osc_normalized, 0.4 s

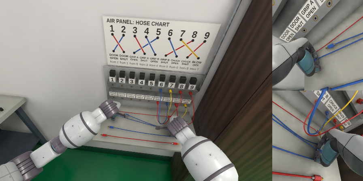R 818 -117 1, 10 -15 -98, 98 20 7, 0, tips 24 43 134, 27 73 136, 9 55 92. L 728 286 1, 0 18 -98, -92 -39 -7, 0, tips 24 -43 133, 27 -74 135, 8 -54 93. Base. Camera 276 -102 708, 70 35 -63, 48 -88 4

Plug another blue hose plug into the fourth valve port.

[0.000, 0.000, 0.000, 0.000, 0.000, 0.000, 1.00, 0.007, 0.005, -0.011, 0.005, -0.012, -0.010, 0.000, 0.000, -0.026, 0.001, -0.003, 0.000, 0.000, 0.000, 0.000, 1.00, -0.001, -0.014, -0.006, 0.003, 0.008, -0.005, 0.000, 0.000, -0.029, 0.000, 0.000, 0.000]
